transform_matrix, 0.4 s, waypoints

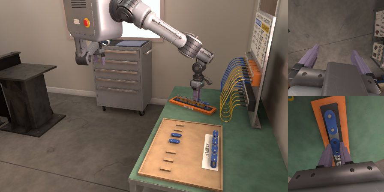R 435 -419 915, 0 0 -100, -100 -4 0, 24. L 361 501 1008, 0 0 -100, 0 -100 0, 94. Base. Camera -777 -1092 1539, 66 63 -41, 68 -73 -2
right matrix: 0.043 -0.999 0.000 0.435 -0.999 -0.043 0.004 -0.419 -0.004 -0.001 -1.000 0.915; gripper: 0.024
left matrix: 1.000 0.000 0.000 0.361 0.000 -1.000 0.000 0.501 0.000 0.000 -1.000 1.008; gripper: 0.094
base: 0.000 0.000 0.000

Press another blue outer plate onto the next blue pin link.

right matrix: 0.043 -0.999 0.002 0.435 -0.999 -0.043 0.003 -0.419 -0.003 -0.002 -1.000 0.909; gripper: 0.000
left matrix: 1.000 -0.001 0.000 0.361 -0.001 -1.000 0.000 0.500 0.000 0.000 -1.000 1.008
